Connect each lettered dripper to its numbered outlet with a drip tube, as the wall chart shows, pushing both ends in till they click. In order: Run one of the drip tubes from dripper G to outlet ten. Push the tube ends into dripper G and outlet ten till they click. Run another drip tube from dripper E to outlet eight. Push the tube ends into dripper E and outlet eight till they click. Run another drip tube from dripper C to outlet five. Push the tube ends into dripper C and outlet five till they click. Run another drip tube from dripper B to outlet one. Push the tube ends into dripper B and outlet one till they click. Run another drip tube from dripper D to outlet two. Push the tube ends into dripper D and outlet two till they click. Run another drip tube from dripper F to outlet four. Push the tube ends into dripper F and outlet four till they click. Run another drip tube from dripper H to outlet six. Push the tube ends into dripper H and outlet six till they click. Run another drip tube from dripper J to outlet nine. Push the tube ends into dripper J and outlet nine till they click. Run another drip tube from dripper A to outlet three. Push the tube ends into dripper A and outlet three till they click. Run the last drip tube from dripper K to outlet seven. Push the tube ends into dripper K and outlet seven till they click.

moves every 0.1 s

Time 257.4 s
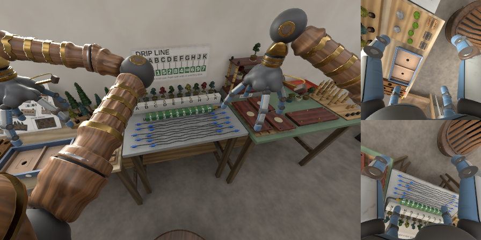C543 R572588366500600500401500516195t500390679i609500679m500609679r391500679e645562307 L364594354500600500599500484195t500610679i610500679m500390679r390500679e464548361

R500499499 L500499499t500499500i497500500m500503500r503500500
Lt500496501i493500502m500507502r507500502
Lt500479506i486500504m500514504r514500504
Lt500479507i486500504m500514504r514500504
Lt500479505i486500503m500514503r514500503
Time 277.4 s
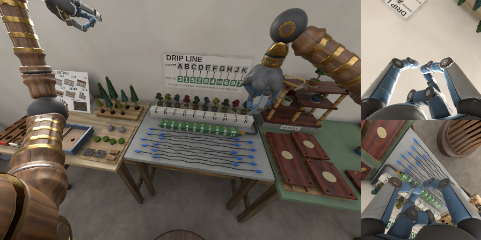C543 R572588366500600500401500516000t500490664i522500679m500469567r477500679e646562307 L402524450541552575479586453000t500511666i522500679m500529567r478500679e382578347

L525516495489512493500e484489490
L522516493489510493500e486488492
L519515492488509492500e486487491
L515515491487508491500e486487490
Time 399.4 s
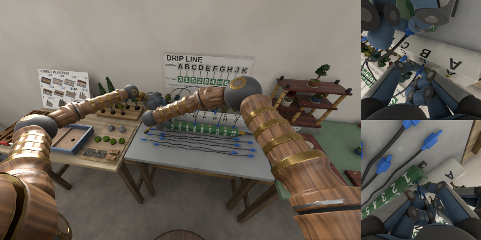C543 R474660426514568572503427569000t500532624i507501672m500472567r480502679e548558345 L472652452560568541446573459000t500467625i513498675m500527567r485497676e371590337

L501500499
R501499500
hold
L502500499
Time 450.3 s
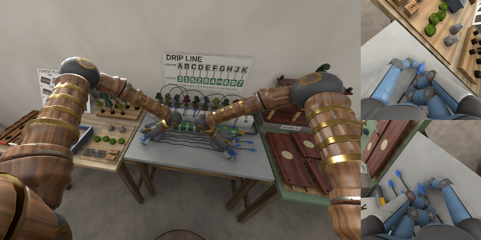C543 R575669366570570484431571514000t500533624i522500679m500473567r478500679e596552339 L442669392430571512431429515000t500467624i522500679m500527567r478500679e417550361

hold
Rt500502497 Lt500498497
Rt500502497 Lr500497500
Rr499501500 Li501498499r500496500
Lr500495500
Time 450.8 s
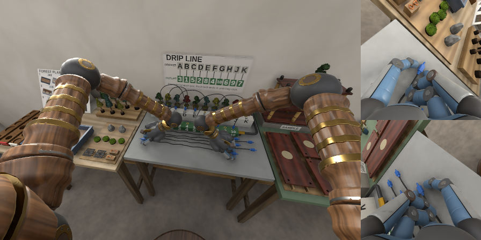C543 R575670366570570484431571514000t500533625i522500679m500473567r478500679e596553339 L442670393430571512431429515000t500467625i522500679m500527567r478501679e417550361

Rr499501501 Li501497500r500494500
Rt500501496 Lt500499496i494499500r506496500
Rt500501495r499502501 Lt500499495i490500496r511497495
R501500500t500501496 Lt500499496i492500496
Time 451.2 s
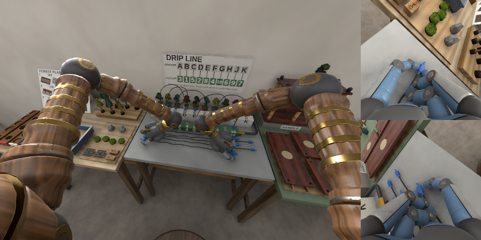C543 R575670366570570485431571514000t500533624i522500679m500473567r478500679e596553339 L442670393430571513431429515000t500467624i516499676m500527567r485499677e417550361

Li495500497
Rt500502497r498503501 Lt500498497r504498498
Rr496503501 Lr505498498
hold
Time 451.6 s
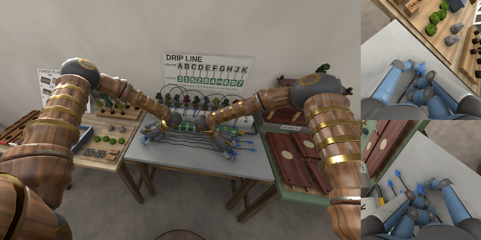C543 R575670366570570484431571514000t500533625i522500679m500473567r478500679e596553339 L442670392431571512431429515000t500467625i516499676m500527567r486499676e417550361

Rr495503501 Lt500499496
Rr495503502 Li496500498
Rt500501496 Lt500499495
Rt500501495r496502503 Lt500499496
Rt500501496
Rr497502502
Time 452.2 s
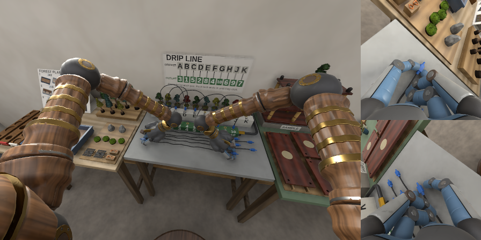C543 R575670366570570485431571514000t500533624i522500679m500473567r477500679e596553339 L442670393431571512431429515000t500468624i516499676m500527567r487499676e417550361

Rt500502497i494500500r496501501
Rt500502497i489500495r506500500
Ri488500494r510500497
Ri488500493r509501497
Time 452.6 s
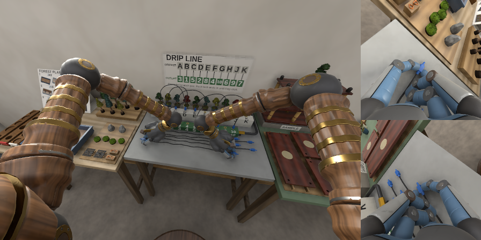C543 R575670366570570485431571514000t500533625i513500675m500473567r482499679e596553339 L442670392431571512431429515000t500467624i516499676m500527567r487499676e417550361

Ri490500495
Rt500501496i489500494r505501498
Rt500501495i491500494
Rt500501496i492500495r506501497
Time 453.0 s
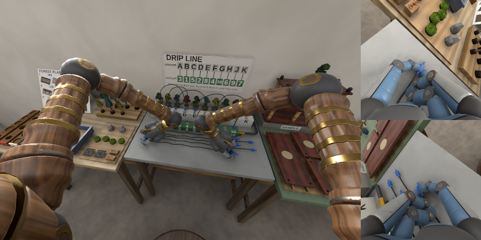C543 R575670366570570484431571514000t500533624i509500674m500473567r482499679e596553339 L442670392431571512431429515000t500468624i516499676m500527567r487499676e417550361

Rt500501497i493500496r507501496
Rt500501496i494500497
Rt500501495
hold
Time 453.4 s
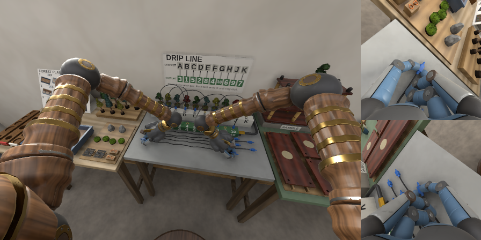C543 R575670366570570484431571514000t500532624i509500674m500473567r481499679e596553339 L442670392430571512431429515000t500468624i516499676m500527567r487499676e417550361

hold
Lt500498497i493501499r509501496
Li490501495r511502494
Lt500499495
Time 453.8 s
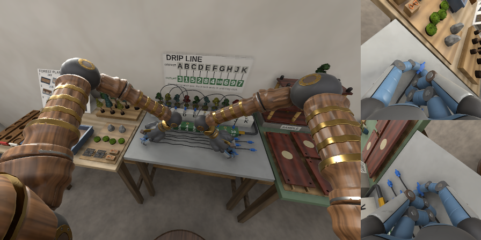C543 R575670366570570484431571514000t500532624i509500674m500473567r481499679e596553339 L442670392431571512431429515000t500467625i515500677m500527567r487500676e417550361

Lt500499495
Lr510500494
hold
Lt500498497
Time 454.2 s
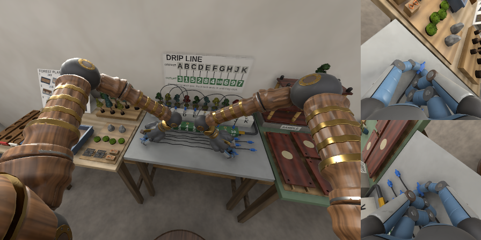C543 R575670366570570484431571514000t500532624i509500674m500473567r481499679e596553339 L442670392431571512431429515000t500468624i515500676m500527567r487500676e417550361

hold
hold
R500495499 L500495499
R500489498 L500490499
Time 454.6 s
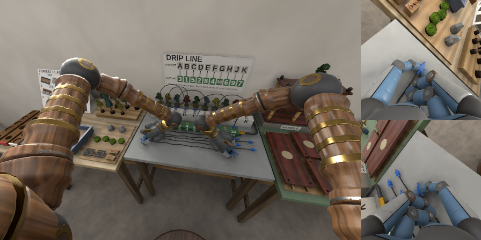C543 R575669366570570484431571513000t500532623i509500674m500473567r481500679e596552339 L442669392431571512431429515000t500467624i515500677m500527567r487500676e417550361

R500482498 L501483499
R500474500500500501500 L502477499
R499461504501501504500e509472491 L503466501499498497500
R498450508502502508500e515464486 L506456504499496493500e476484490
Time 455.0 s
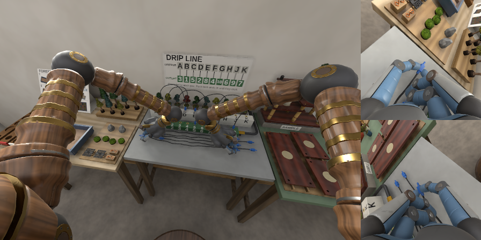C543 R575658367568572485429569514000t500532624i509500674m500473567r481500679e599544336 L443659393432572512429431514000t500467625i515500676m500527567r487500676e414543358

R497443517503506512500e520465482 L508449509499489490500e473487489
R497442526503509513500e520471482 L508448514499481488500e481487490
R498445534504510514500e515479485 L511450519499478488500e491488494
R499449539504511514500e511486489 L513454522500477488500e497491496
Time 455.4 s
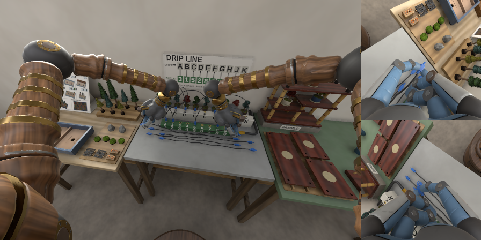C543 R573634378551584483420554526000t500532623i509500674m500473567r481500679e608529328 L448638398444583497417444497000t500467625i515500677m500527567r487500676e405536354

R501453543505511513500e505493494 L512458525502477489500e500494498
R502455546505511513500e501498499 L510459527503478489500e501497499
R504458549506510513500e498503503 L508463528504478489500e502499500
R507462552507510512500e494507506 L506466530505478489500e503500501
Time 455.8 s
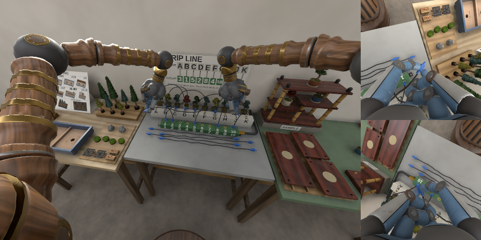C543 R572615398530594483416535542000t500532624i509500674m500473567r481500679e610526326 L453621410463591484415459466000t500467625i515500676m500527567r487500676e403532352

R510467554508511512500e491511510 L505470531506477489500e504502501
R511471556510512513500e487514512 L505473532507476489500e503502502
R510477554511512513500e485517514 L508479530509476489500e503502503
R506482551511512513500e482519515 L513484527509475491500
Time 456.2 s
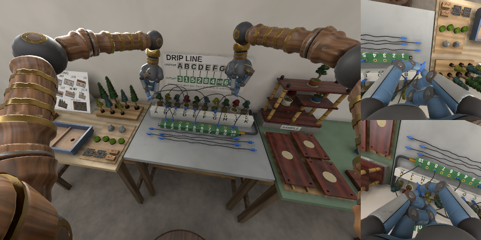C543 R576602422509599491421513560000t500532624i509500674m500473567r481500679e605530330 L456609424484597484428478434000t500467625i515500676m500527567r487500676e404531352

R500490546513513513500 L523490523507474495500
R495496541514513512500 L534495518504473498500
R491500530515514512500 L544498510501472500500
R485503518516513512500 L549500501501473500500e537507512
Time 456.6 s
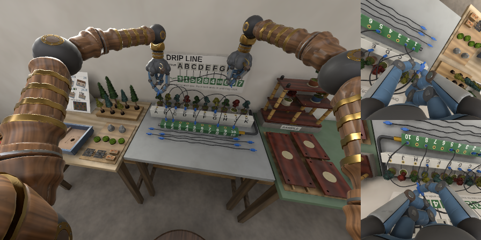C543 R573599441490599509434487574000t500532624i509500674m500473567r481500679e604536332 L470607432495599485461484409000t500467624i515500676m500527567r487500676e414534356

R481510506517510512500e537503483 L552508491505480499500e523501506
R478517497516506512500 L551515485509488498500e512500503
R479522490514503511500 L542521482514495497500e496497498
R481525487512501509500 L533524482518499496500e486493494
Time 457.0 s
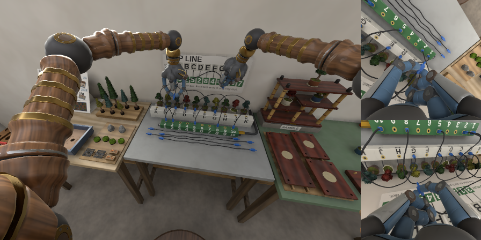C543 R563606442477592531446461575000t500532624i509500674m500473567r481500679e620537323 L491613428499600496481496402000t500467625i515500676m500527567r487500676e418532357

R482527485511500508500 L528527480520501495500e479501495
R482533482511500508500 L527532477523501495500e478509497
R483539479511500509500 L526537475525501494500e485506498
R486538479511499509500 L522537476523501494500e494502499
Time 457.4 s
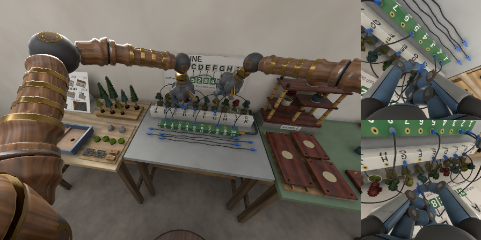C543 R556619436468583546452444567000t500532624i509500674m500473567r481500679e633542316 L504627421505596529482529406000t500467624i515500676m500527567r487500676e411531354

R490534481511499508500 L516532478521501495500
R492532483509500508500 L511530481520501495500
R492530487507500506500e512522493 L506529486520501495500
R495527492505500504500e506520498 L502527491521501496500
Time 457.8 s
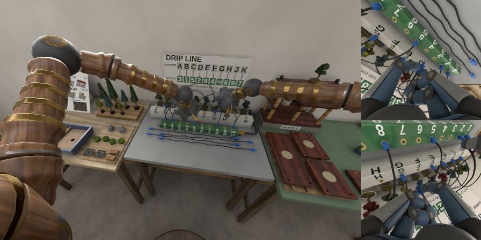C543 R552632431460572556458431559000t500532624i509500674m500473567r481500679e640550311 L509641415510582556485557419000t500467625i515500676m500527567r487500676e411535356

R495525497504500503500e502521502 L500525494520501496500
R492523506 L501524500513501497500
R487521514 L501522505e502525506
R485516517 L500516508502501500500e504515504
